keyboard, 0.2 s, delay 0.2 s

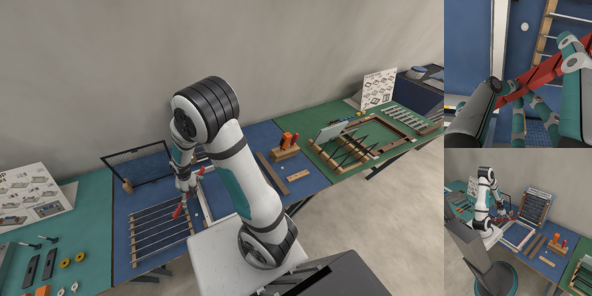R -172 799 383, -2 100 1, -93 -2 38, 8, tips 0 -12 146, 89 -29 145, 7 10 146, -7 10 146, -95 -31 143. Base. Camera 922, 0 76 64, 100 0 0

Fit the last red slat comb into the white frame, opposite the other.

> d17 f2 w2 q8 x8
